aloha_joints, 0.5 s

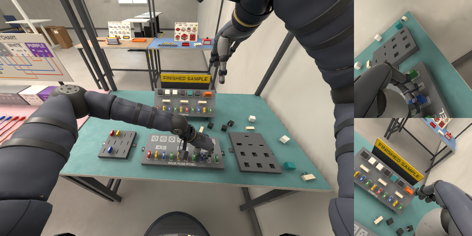R joints 105 33 -59 106 -104 112 -115, 494 -123 399, 0 0 -100, 100 0 0, 96, tips 15 -12 123, 21 106 124, 4 106 125, -13 107 122, -28 104 102. L joints 94 14 -111 106 89 -30 -1, 388 -114 54, -1 -4 -100, 3 100 -4, 3, tips 15 -37 124, 23 -55 125, 6 -56 125, -10 -42 57, -22 -42 52. Torso joints 689. Base. Head 0 45. Camera 131 0 553, 71 0 -71, 0 -100 0
[1.633, 0.252, -1.937, 1.849, 1.549, -0.528, -0.015, 0.03, 0.015, -0.037, 0.124, 0.023, -0.055, 0.125, 0.006, -0.056, 0.125, -0.010, -0.042, 0.057, -0.022, -0.042, 0.052, 1.828, 0.584, -1.036, 1.849, -1.813, 1.947, -2.010, 1.00, 0.015, -0.012, 0.123, 0.021, 0.106, 0.124, 0.004, 0.106, 0.125, -0.013, 0.107, 0.122, -0.028, 0.104, 0.102, 0.689, 0.000, 0.000, 0.000, 0.002, 0.786]

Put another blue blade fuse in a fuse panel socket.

[1.614, 0.247, -1.950, 1.839, 1.528, -0.519, -0.011, 0.00, 0.019, -0.066, 0.111, 0.020, -0.041, 0.118, 0.005, -0.042, 0.117, -0.010, -0.043, 0.056, -0.021, -0.042, 0.051, 1.828, 0.585, -1.036, 1.847, -1.814, 1.946, -2.013, 1.00, 0.015, -0.012, 0.123, 0.021, 0.106, 0.124, 0.004, 0.106, 0.125, -0.013, 0.107, 0.122, -0.028, 0.104, 0.102, 0.689, 0.000, 0.000, 0.000, 0.001, 0.786]
